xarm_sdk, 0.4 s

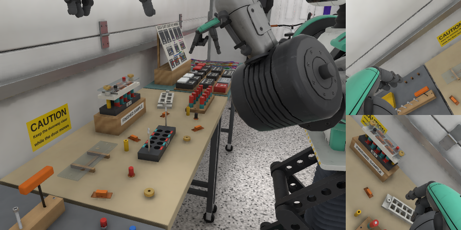R 446 -349 1122, 0 0 -100, 98 18 0, 72, tips 15 -12 123, 16 105 124, 6 44 76, -10 40 69, -22 38 65. L 490 347 1294, 0 0 -100, -100 0 0, 96, tips 15 12 123, 21 -106 124, 4 -106 125, -13 -107 122, -28 -104 102. Base. Camera 278 766 1298, 24 -89 -38, -96 -27 0
right.set_servo_cartesian([446.4, -348.6, 1121.9, -180.0, -0.1, 100.3])
right.set_gripper_position(636)
right.move_thumb(15.2, -12.2, 123.0)
right.move_index(15.6, 105.0, 124.0)
right.move_middle(6.0, 44.2, 76.2)
right.move_ring(-10.5, 39.8, 69.3)
right.move_little(-21.6, 38.4, 64.9)
left.set_servo_cartesian([490.3, 347.1, 1293.5, 179.8, -0.1, -90.0])
left.set_gripper_position(850)
left.move_thumb(15.1, 12.0, 123.1)
left.move_index(21.1, -105.7, 124.2)
left.move_middle(4.0, -106.2, 125.3)
left.move_ring(-12.5, -106.9, 121.5)
left.move_little(-28.1, -104.4, 102.2)
base.move(0.0, 0.0, 0.0)

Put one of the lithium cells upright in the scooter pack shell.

right.set_servo_cartesian([445.8, -348.8, 1106.5, -179.9, -0.1, 100.8])
right.set_gripper_position(527)
right.move_thumb(15.2, -1.3, 124.0)
right.move_index(15.5, 94.5, 124.8)
right.move_middle(6.2, 43.9, 75.0)
right.move_ring(-10.5, 40.8, 66.3)
right.move_little(-21.5, 38.9, 59.2)
left.set_servo_cartesian([490.2, 341.3, 1294.2, 180.2, -1.6, -91.0])
left.set_gripper_position(762)
left.move_thumb(15.1, 1.0, 124.1)
left.move_index(21.1, -94.7, 125.2)
left.move_middle(4.0, -95.2, 125.3)
left.move_ring(-12.5, -95.9, 121.5)
left.move_little(-28.1, -96.4, 106.2)
